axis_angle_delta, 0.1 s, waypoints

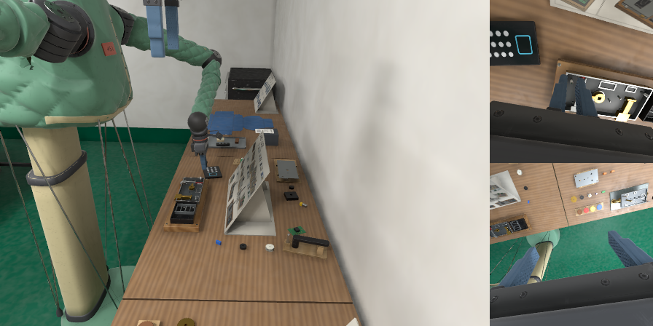R 469 -589 688, 0 0 -100, 0 -100 0, 110. L 442 139 106, 11 -3 -99, -1 -100 3, 14. Base. Camera 603 -1183 745, 2 91 -42, 100 0 3

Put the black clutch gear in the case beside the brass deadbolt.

right position: 0.0 0.1 0.0; rotation: -0.89 -0.40 0.21 0.1
left position: 2.0 2.6 0.4; rotation: -0.82 0.05 0.57 1.0; gripper: 1.3
base: 0.0 -0.1 0.0
